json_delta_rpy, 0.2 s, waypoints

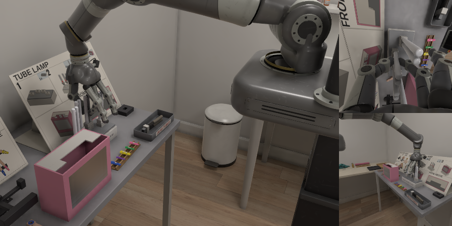R 702 0 133, -6 -1 -100, -100 -2 6, 4, tips 0 -14 176, 30 94 176, 0 14 177, -30 94 176. Camera -40 930 765, 36 -80 -48, -90 -43 4

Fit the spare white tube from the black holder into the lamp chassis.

{"arm": {"position": {"x": 0.1, "y": 0.1, "z": -0.1}, "grip": 0.00, "thumb": {"thumb_x": 0.0, "thumb_y": 5.2, "thumb_z": -2.1}, "index": {"index_x": 0.0, "index_y": 0.6, "index_z": -0.6}, "middle": {"middle_x": 0.0, "middle_y": -8.2, "middle_z": -3.0}, "ring": {"ring_x": 0.0, "ring_y": 0.1, "ring_z": 0.0}}}
